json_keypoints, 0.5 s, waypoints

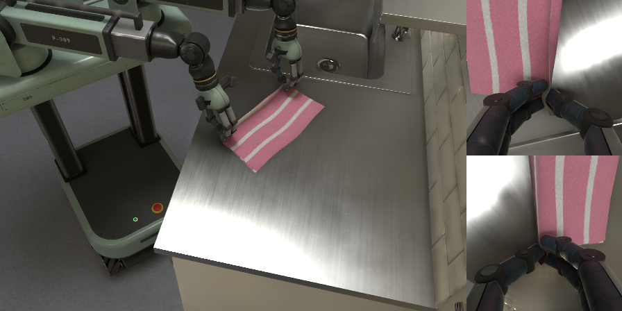R 492 195 939, 38 10 -92, 89 25 39, 0, tips 0 -9 146, 12 4 147, -12 6 147. L 426 447 936, 25 -3 -97, -93 -27 -23, 0, tips 0 8 146, 12 -4 148, -12 -5 147. Camera 1126 -200 1836, -50 33 -80, 54 84 2
{"right": {"points": [445.8, 182.4, 1049.7, 482.7, 192.3, 935.5, 500.4, 197.2, 943.4], "thumb": [0.0, -8.7, 145.7], "index": [11.5, 3.6, 147.1], "middle": [-11.5, 5.6, 147.2]}, "left": {"points": [395.9, 450.0, 1051.9, 416.3, 444.2, 933.3, 435.0, 449.5, 938.0], "thumb": [0.0, 8.4, 146.1], "index": [11.5, -3.9, 147.5], "middle": [-11.5, -4.8, 147.1]}}

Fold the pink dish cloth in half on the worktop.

{"right": {"points": [445.8, 182.2, 1049.7, 482.7, 192.1, 935.5, 500.4, 197.0, 943.4], "thumb": [0.0, -1.8, 143.0], "index": [11.5, -2.0, 144.6], "middle": [-11.5, 0.1, 144.3]}, "left": {"points": [395.8, 450.3, 1051.9, 416.0, 444.3, 933.3, 435.2, 449.8, 938.0], "thumb": [0.0, 1.3, 143.3], "index": [11.5, 1.9, 144.9], "middle": [-11.5, 0.7, 144.7]}}
